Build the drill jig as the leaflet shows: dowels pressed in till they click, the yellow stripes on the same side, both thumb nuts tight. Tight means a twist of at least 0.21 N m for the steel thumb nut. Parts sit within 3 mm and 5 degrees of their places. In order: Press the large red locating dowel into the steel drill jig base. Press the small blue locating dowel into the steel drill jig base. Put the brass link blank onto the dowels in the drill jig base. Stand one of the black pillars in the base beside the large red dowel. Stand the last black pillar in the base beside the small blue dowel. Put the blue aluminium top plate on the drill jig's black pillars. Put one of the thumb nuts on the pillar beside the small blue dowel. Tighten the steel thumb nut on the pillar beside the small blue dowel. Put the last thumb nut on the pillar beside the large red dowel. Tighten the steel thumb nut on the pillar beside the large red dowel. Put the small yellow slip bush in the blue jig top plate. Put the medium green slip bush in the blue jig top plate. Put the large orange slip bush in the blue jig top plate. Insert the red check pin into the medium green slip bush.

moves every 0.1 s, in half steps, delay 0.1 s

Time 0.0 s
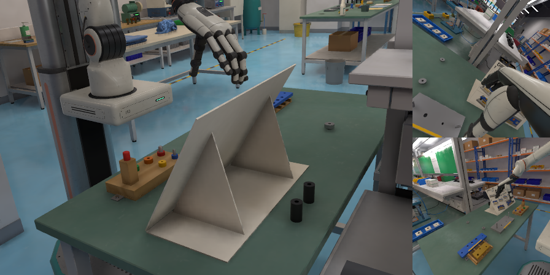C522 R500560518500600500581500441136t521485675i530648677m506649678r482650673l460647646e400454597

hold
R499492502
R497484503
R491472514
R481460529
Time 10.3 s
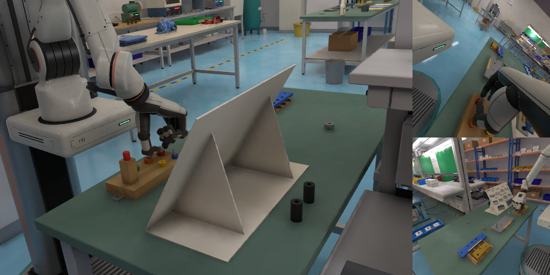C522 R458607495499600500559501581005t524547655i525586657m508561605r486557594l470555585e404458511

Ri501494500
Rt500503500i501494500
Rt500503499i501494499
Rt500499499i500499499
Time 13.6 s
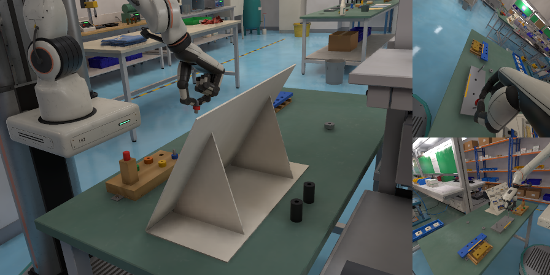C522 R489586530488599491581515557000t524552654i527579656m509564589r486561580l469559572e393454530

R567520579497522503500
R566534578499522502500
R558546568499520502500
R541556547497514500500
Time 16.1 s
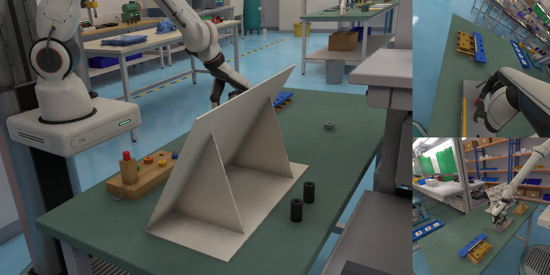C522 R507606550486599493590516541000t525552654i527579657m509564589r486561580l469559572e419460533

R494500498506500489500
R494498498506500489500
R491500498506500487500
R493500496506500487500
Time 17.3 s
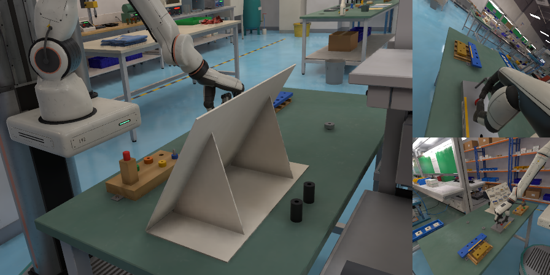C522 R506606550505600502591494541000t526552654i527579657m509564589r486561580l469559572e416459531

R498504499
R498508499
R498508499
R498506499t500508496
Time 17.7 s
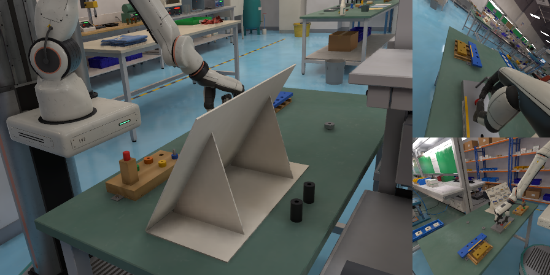C522 R506608550505600502591494541000t526552654i527579657m509564589r486561580l469559572e417459531

R498504499
R498504499
hold
R498498499
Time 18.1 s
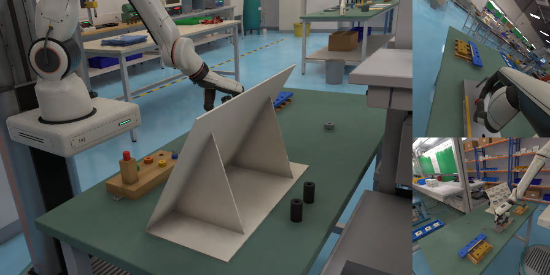C522 R506608550505600502591494541000t525552654i527579656m509564589r486561580l469559572e418459531

R498494499
R498490499
R498490499
R500490497
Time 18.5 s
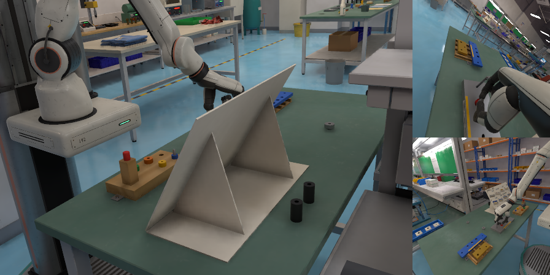C522 R505608550505600502591495541000t525552654i527579657m509564589r486561580l469559572e417459531

Rt501510496i502489494
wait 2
Rt500505498i500494497
Rt500500499i499500500
Rt500499500i500501500
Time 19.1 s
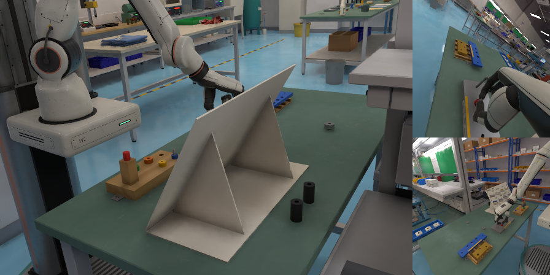C522 R505608550505600502591495541000t526551655i526579658m509564589r486561580l469559572e417459531

Rt500499499i501502499
Rt500498499i500502499
R497500500t500497500i500503500
Rt500492500i499509500m500499506r500499502l500500503
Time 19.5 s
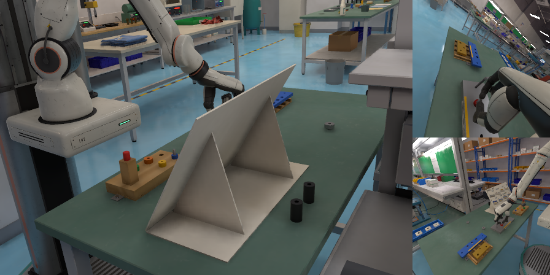C522 R506607549505600502591494541003t526549654i527582657m509564589r486561580l469559572e416459531

Rt499495500i498507499m500499508r500497509l500498505
Rm500499508r500499507l501497508
Rm499500509r500499504l501498507
Rm499500508r500500503l500500504
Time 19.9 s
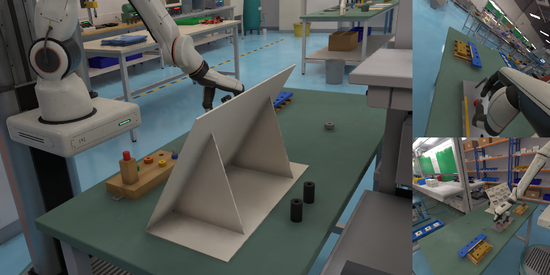C522 R506607550505600502591494541011t525543654i525589656m509562598r486559587l469556579e416459531

Rm500500503l500500503
R498492499m500500503r500500503
R498482499r500500503l501500502
R497466495r500500503l501500502
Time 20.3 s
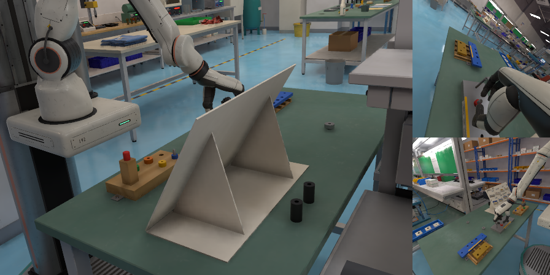C522 R506606550505600502591494541011t525543654i525590657m509562604r486558590l469556583e415458531

R492448488r500499502l501499501
R482442475500496500500r500499502
R470448454499492502500
R461458437499490504500
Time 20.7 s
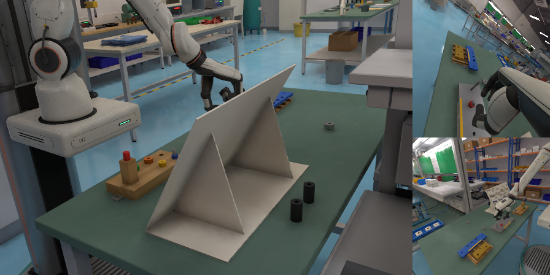C522 R503595545506600502590494543011t525543654i525590657m509562605r486557593l470555585e402455530

R455470426499488504500
R450482417499486504500
R446488411498486506500
R445494410498486506500
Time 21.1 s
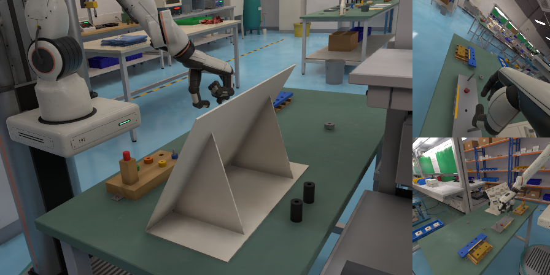C522 R493589529505600502586495551011t525543654i525590657m509562605r486557594l470555585e393454529

R448500413499486507500
R448504413499486507500
R448510410496484507500
R448516413496484507500
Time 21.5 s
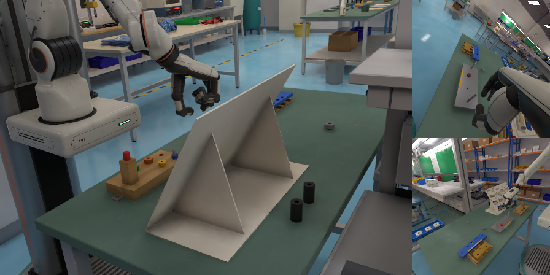C522 R482588510503600502580497560011t525543654i525590657m509562605r486557594l470555585e395454525

R450524417498486506500
R453532425496488505500
R465540439496490505500
R476544460
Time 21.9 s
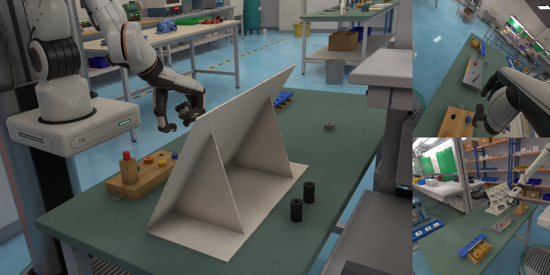C522 R471594492501600501573499568011t525543654i525590657m509562605r486557594l470555585e401456516

R487538479497498503500
R494524492
hold
R499500502
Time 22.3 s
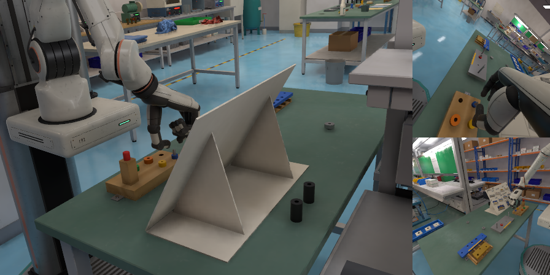C522 R469601488499600500572500569011t525543654i525590657m509562605r486557594l470555585e404458511

hold
hold
R499508502500498500500
R500516503
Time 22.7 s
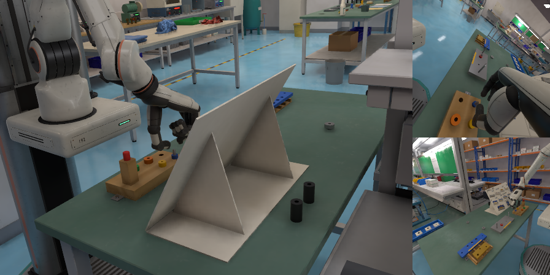C522 R469601488499600500572501569011t525543654i525590657m509562605r486557594l470555585e404458511

R500522503
R499522502
R497518500500500500500
R497508500
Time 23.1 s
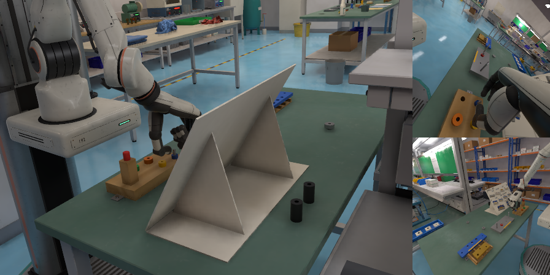C522 R469606489499600500571501570011t525543654i525590657m509562605r486557594l470555585e407460508

R498502499
hold
hold
Rt500503500i501497500
Rt500505500i501495500
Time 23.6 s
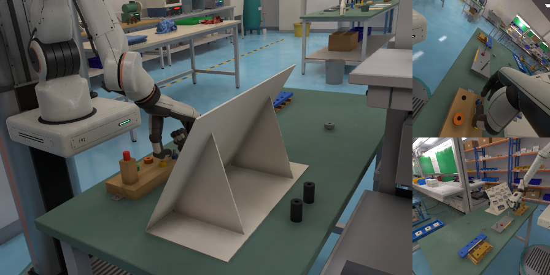C522 R469607489499600500571501570011t525544654i525590657m509562605r486557594l470555585e408460508

hold
Rt500503500i500495500
Rt500502500i500495500
Rt500502500i500495500
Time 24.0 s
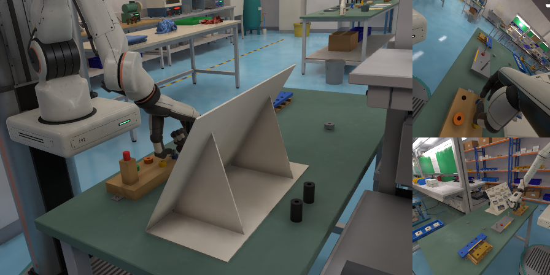C522 R469607489499600500571501570003t525549655i526584657m509562605r486557594l470555585e408460508

Rt500503500i501495500
Rt500504500i501495500
Rt500504500i501494500
Rt500499500i500498500
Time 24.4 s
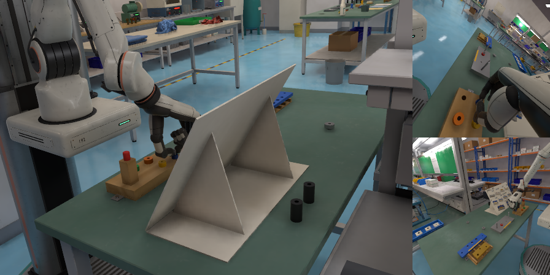C522 R469607489499600500571501570000t525552655i526579657m509562605r486557594l470555585e408460508

Rt500502498i500497497m500500499r500500499l500501499
Rt501506496i501494495m500500496r500500496l501501496
Rt501510496i501492495m500500495
Rm500500495r500500496l501501496
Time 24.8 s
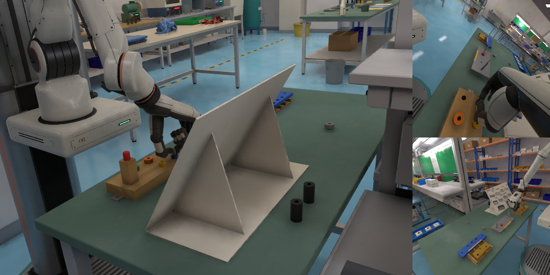C522 R469607489499600500571501570000t525552654i527577656m509562602r486557591l470556582e408460508

Ri501492497m500500496r500500496l501501496
Ri502492496m500500496r500500496
Rm500500496r500501496l500501497
Rm500500496r500501496l500500497
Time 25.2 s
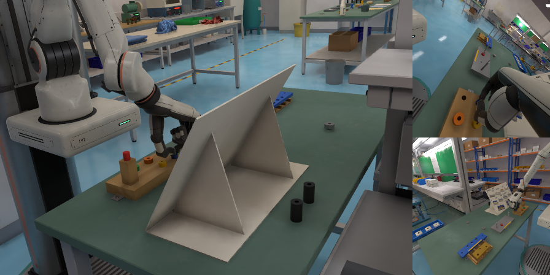C522 R469607489499600500571501570000t524553654i527577656m509562597r486557586l470557578e408460508

Rm500500496r499501496l500501497
R499498502m500500496r499501496l500501497
R499496502
R499494502m500501497r500502498l500501498
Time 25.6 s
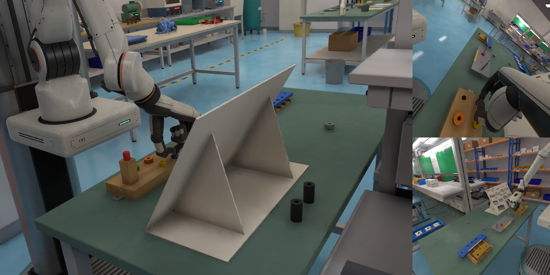C522 R469607489499600500571501570000t524553654i527577656m509562591r486558581l469559573e407460508

R497488500
R499480502
R498462509m500501499r499502499
R496448523499502502500
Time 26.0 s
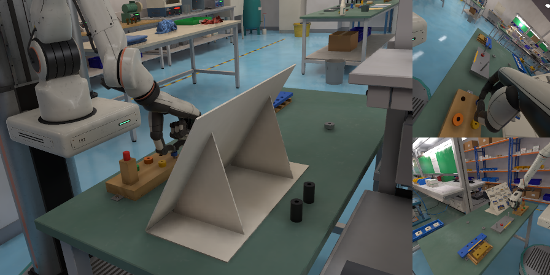C522 R469604489499600500571501570000t524553654i527577656m509563589r486560580l469559572e404458511

R498444550496504505500
R501452577495506506500
R510466591494508508500
R521478593494508508500
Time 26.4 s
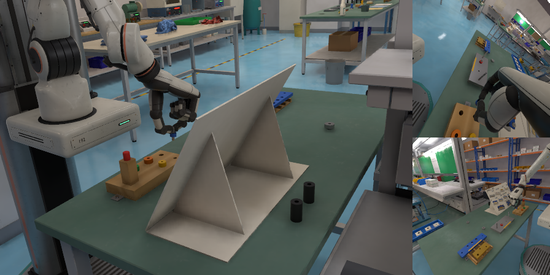C522 R469593501496600496574506567000t524553654i527577656m509564589r485561579l469559572e392454527

R534488593496508507500
R545496587496508507500
R560504581495508506500
R568512569496508505500
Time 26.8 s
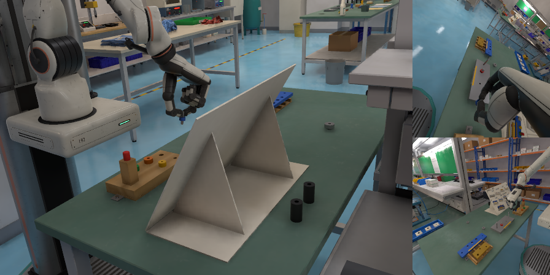C522 R477591521488599490577516561000t524553654i527577656m509564588r485561579l469559572e392454530

R572524557497508503500
R573534547497508503500
R555540530499506502500
R537544515500504500500
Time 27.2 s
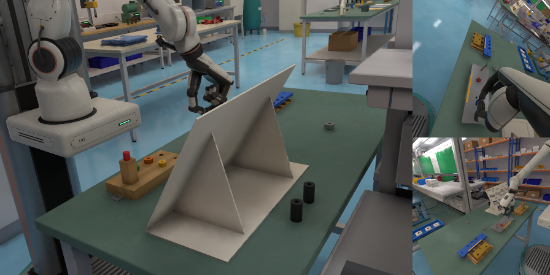C522 R493597533482597487580523556000t524553654i527577656m509564588r485561579l469559572e408456529

R519536505
R506524499
R500510497t502508496
hold
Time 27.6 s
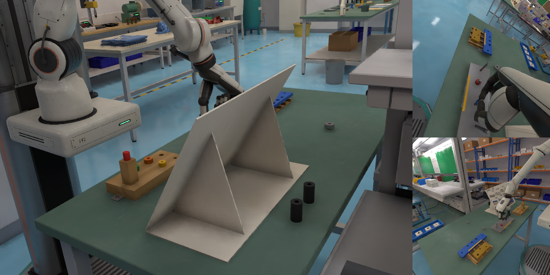C522 R496604534481597487580523555000t524553654i527577656m509564589r485561579l469559572e414458528

hold
hold
R497502497
R497504497501500498500
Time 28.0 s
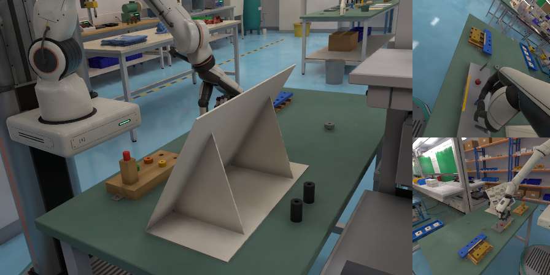C522 R496604534482598488581522555000t525553654i527577656m509564588r485561579l469559572e415458528

R497506497
R498504499
R500502500
R502502501
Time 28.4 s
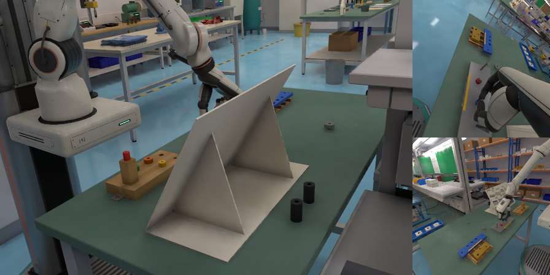C522 R496606534482598488581521555000t525553654i527577656m509564588r485561579l469559572e415459528

R502502501
R500500500501500498500
R496498499506500489500
R490498497511500483500
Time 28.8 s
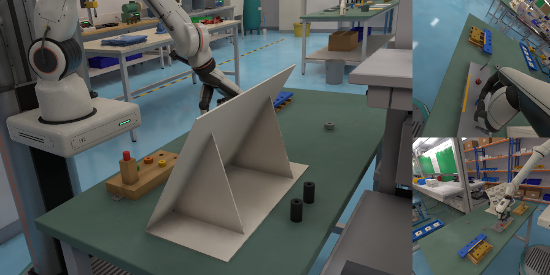C522 R497606535484598489581520555000t525553654i527577656m509564588r485561579l469559572e415459528

R488498493515500479500
R489500491516500477500
R491500492515500479500
R495500493510500485500
